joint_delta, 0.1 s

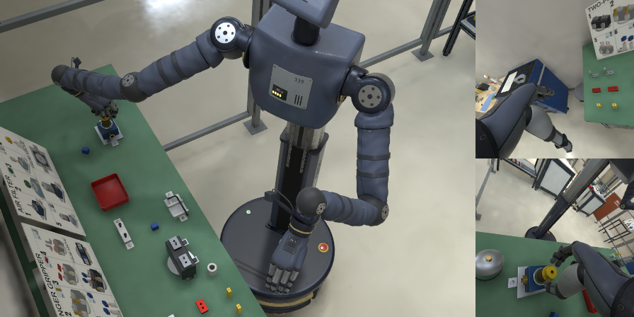R joints 55 39 108 45 -83 -109 155, 226 -656 113, 0 0 -100, -41 91 0, 37, tips 15 21 124, 23 73 125, 6 73 125, -10 40 66, -21 40 59. L joints 34 22 -19 114 20 -102 27, 554 199 304, 0 0 -100, -100 0 0, 96, tips 15 12 123, 21 -106 124, 4 -106 125, -13 -107 122, -28 -104 102. Torso joints 939. Base. Camera 1194 387 1658, -53 -27 -80, -48 88 2

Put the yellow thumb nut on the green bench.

R500499499502500500497501t500501500m500499500r500500500l500500500 L500500500501500499501500 B500500500
